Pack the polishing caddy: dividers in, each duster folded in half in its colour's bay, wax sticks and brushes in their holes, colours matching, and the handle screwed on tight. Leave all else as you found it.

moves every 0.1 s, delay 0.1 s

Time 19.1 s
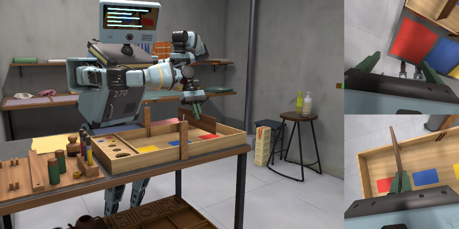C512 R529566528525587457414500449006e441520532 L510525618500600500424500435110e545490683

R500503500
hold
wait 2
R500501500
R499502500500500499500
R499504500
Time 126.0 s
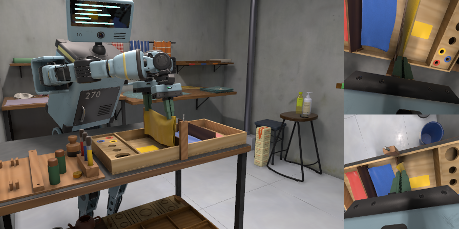C512 R497557492513597478414500449003e414510514 L472557534506599490414500449003e493509613

R497520499501501500500 L496520498
R493518496502501501500 L493519496
R490516493 L490517494499500500500
R488515491501500501500 L488516492498500499500
R486514490501500501500 L486515491498501499500
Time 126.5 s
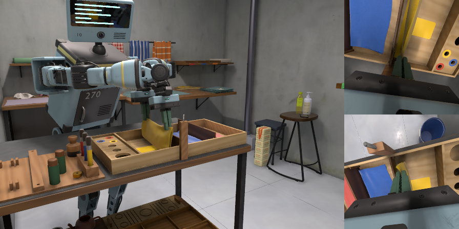C512 R494567490512597480414500449003e411516510 L469567532506599489414500449003e492514611

R486514491502500501500 L485513491498501499500
R487514491 L486512493498500499500
R490511493 L489510494
R492508495 L493507496499500499500
L496504498
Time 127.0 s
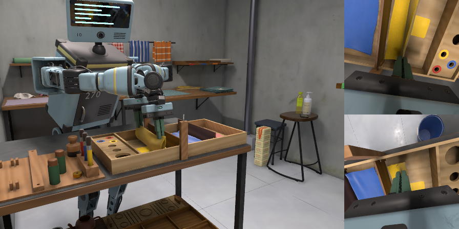C512 R488573485511598482414500449003e405519504 L462574527508599486414500449003e488518607

R499501500501500500500
hold
hold
R498502498 L499502499
R496505497 L497504497
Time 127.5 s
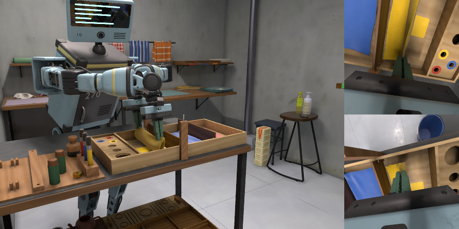C512 R487574485511598483414501449003e404520504 L462575527509599485414500449003e487519606

R493509495501501501500 L493507495499500500500
R491510494 L491510494498500499500
R491511494501500501500 L490511494
R491511493502500501500 L490511493499501499500
R491511493 L491511493498501499500
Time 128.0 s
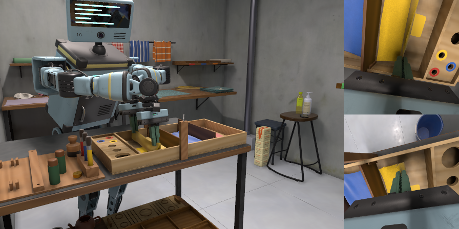C512 R483579482509598484414500449003e401522501 L457579524510598484414500449003e485521604

R491511493501500501500 L491511494498500499500
R490510493501500501500 L491510494
R489510493 L490510493499500499500
R489509493501500500500 L489509493498501499500
R490508493502500501500 L489507494
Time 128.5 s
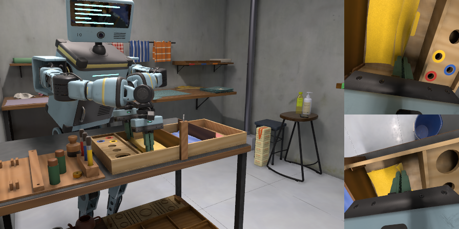C512 R477585478508599486414500449003e397525499 L452585520512597481414500449003e480524600

R492506495 L492506495499500500500
R494505496 L494505497
L496503499
R499501499
hold
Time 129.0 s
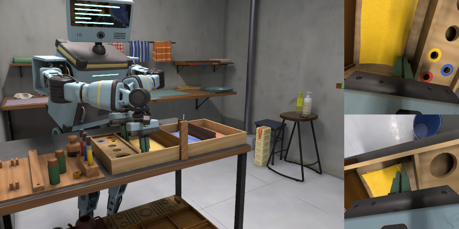C512 R474587476507599488414500449003e394527497 L449588518512597479414500449003e477526598

L500500500
R500501500500500500514 L500500500500500500514
R500501500500500500511 L500500500500500500511
hold
hold
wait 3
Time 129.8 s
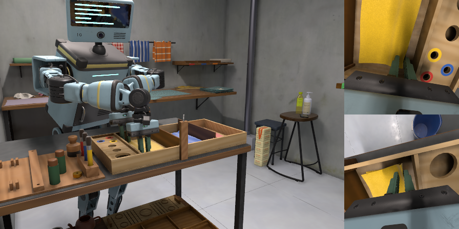C512 R474588476507599488414500449014e394527497 L449588518512597479414500449014e477526598

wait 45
R498496499 L497495498
R496490498 L495490497
R496483497 L496483498
R498479498500500500504 L498479499500500500504
R500477500 L500476500
